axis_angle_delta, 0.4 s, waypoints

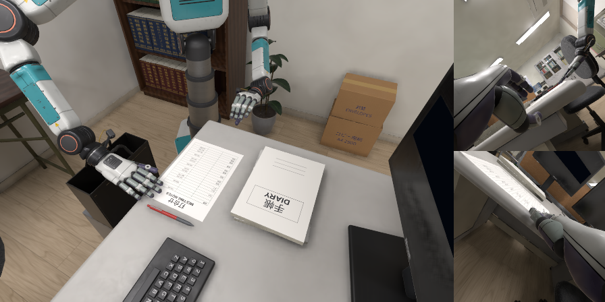R 431 -304 655, 20 23 -95, 67 68 30, 28, tips 55 104 74, 27 141 91, 4 152 94, -17 143 91, -40 120 81. L 282 58 715, 61 -59 -53, -38 37 -85, 42, tips 15 -19 122, 21 -76 123, 4 -76 123, -12 -77 120, -27 -78 107. Camera 947 -186 1273, -67 21 -71, 31 95 -2

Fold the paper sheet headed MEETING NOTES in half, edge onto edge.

right position: -3.2 3.2 0.0; rotation: -0.73 0.68 0.09 0.5; gripper: 2.7; thumb: 0.0 0.0 0.0; index: 0.0 -0.2 0.2; middle: 0.0 -0.1 0.2; ring: 0.0 -0.2 0.1; little: 0.0 -0.1 0.1
left position: 0.0 0.0 0.0; gripper: 4.2; thumb: 0.0 0.0 0.0; index: 0.0 0.1 0.0; middle: 0.0 -0.1 0.0; ring: 0.0 -0.1 0.0; little: 0.0 0.0 0.0
